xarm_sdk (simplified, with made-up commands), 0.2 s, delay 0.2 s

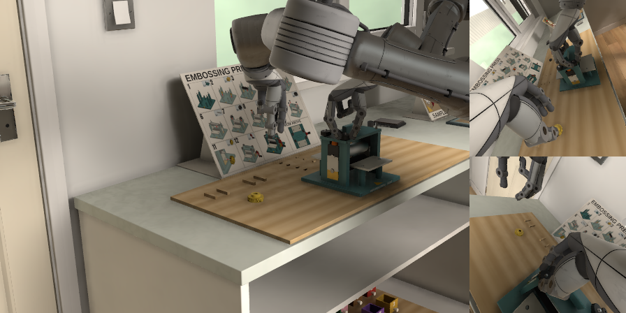R 529 79 912, -1 1 -100, 92 39 0, 13, tips 16 35 134, 27 64 135, 6 65 135, -11 46 61. L 568 285 958, 0 0 -100, -50 87 0, 29, tips 15 -28 134, 25 -73 136, 7 -73 135, -11 -44 72. Base. Camera -283 1229 1281, 69 -67 -29, -70 -71 -3
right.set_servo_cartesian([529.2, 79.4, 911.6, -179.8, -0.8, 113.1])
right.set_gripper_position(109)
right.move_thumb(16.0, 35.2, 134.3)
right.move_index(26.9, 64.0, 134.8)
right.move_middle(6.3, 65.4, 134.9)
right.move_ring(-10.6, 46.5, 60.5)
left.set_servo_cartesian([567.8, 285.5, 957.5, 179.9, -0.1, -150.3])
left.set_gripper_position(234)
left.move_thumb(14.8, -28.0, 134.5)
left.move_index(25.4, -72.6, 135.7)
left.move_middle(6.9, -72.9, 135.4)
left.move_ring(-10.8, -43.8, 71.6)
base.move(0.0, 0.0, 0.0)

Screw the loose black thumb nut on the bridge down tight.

right.set_servo_cartesian([529.7, 78.0, 911.8, -179.7, -0.5, 112.4])
right.set_gripper_position(106)
right.move_thumb(15.9, 33.7, 134.2)
right.move_index(27.0, 64.4, 134.0)
right.move_middle(6.6, 65.9, 134.2)
left.set_servo_cartesian([568.1, 285.6, 957.4, 179.9, -0.1, -150.3])
left.set_gripper_position(233)
left.move_thumb(14.6, -28.0, 134.5)
left.move_middle(6.9, -73.0, 135.4)
left.move_ring(-10.8, -43.8, 71.7)
base.move(0.0, 0.2, 0.0)
